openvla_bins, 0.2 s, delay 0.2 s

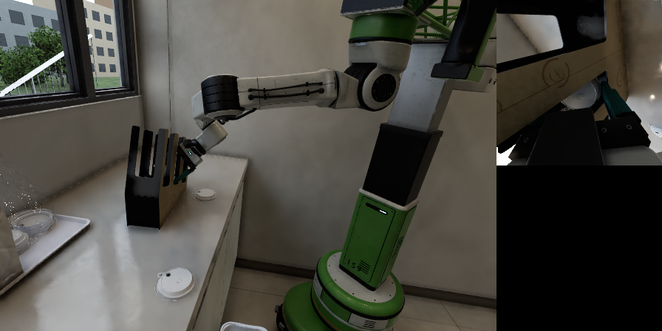R -297 21 912, -78 63 1, 63 78 -2, 81. Camera 512, 9 -93 -37

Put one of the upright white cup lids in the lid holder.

128 128 128 128 128 128 255
